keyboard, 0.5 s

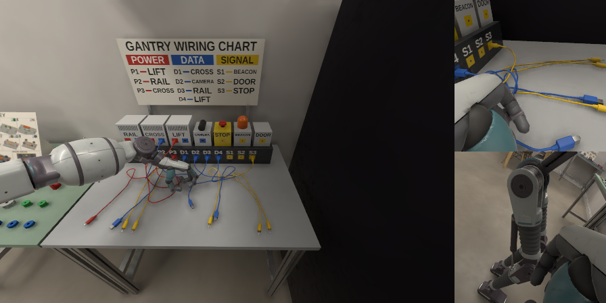R 471 595 -227, 0 100 -4, -100 0 2, 12, tips 24 36 133, 26 81 136, 8 54 93. L -188 569 469, 22 88 -42, -89 0 -46, 14, tips 24 -34 133, 26 -83 135, 9 -55 93. Base. Head 0 37. Camera 607, 0 60 80, 100 0 0

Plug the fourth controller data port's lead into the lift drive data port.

R> x1 L> d18 f9 s36 k7 q2 l4
